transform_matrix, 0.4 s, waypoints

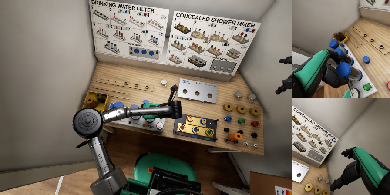R 585 -208 465, 21 0 -98, 98 0 21, 96, tips 15 -12 123, 21 106 124, 4 106 125, -13 107 122, -28 104 102. L 406 233 176, 0 0 -100, 2 -100 0, 49, tips 15 -14 124, 24 -77 125, 6 -78 125, -10 -42 56, -22 -42 51. Base. Camera 204 191 1023, 30 9 -95, 25 -97 -1
right matrix: 0.000 0.979 0.206 0.585 1.000 0.000 -0.003 -0.208 -0.003 0.206 -0.979 0.465; gripper: 0.096; thumb: 0.015 -0.012 0.123; index: 0.021 0.106 0.124; middle: 0.004 0.106 0.125; ring: -0.013 0.107 0.122; little: -0.028 0.104 0.102
left matrix: 1.000 0.023 -0.004 0.406 0.023 -1.000 -0.002 0.233 -0.004 0.002 -1.000 0.176; gripper: 0.049; thumb: 0.015 -0.014 0.124; index: 0.024 -0.077 0.125; middle: 0.006 -0.078 0.125; ring: -0.010 -0.042 0.056; little: -0.022 -0.042 0.051
base: 0.000 0.000 0.000

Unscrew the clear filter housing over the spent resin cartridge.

right matrix: 0.000 0.979 0.206 0.585 1.000 0.001 -0.003 -0.208 -0.003 0.206 -0.979 0.465
left matrix: 0.985 -0.172 -0.003 0.407 -0.172 -0.985 -0.001 0.233 -0.003 0.002 -1.000 0.176; gripper: 0.055; thumb: 0.014 -0.010 0.124; index: 0.024 -0.081 0.125; middle: 0.006 -0.082 0.125; ring: -0.011 -0.043 0.056; little: -0.021 -0.041 0.052
